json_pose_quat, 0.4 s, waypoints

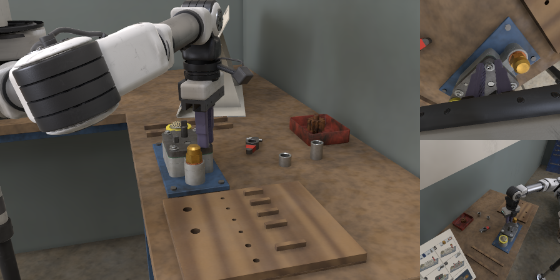R 571 -42 78, 0 0 -100, -54 -84 0, 18. Base. Camera 400 -822 383, 21 91 -36, 97 -24 -3
{"arm": {"position": [0.571, -0.042, 0.078], "rotation": [0.001, -0.960, 0.280, 0.000], "gripper": 0.018}, "base": [0.000, 0.000, 0.000]}

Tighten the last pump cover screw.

{"arm": {"rotation": [0.001, -0.988, -0.153, 0.000]}}
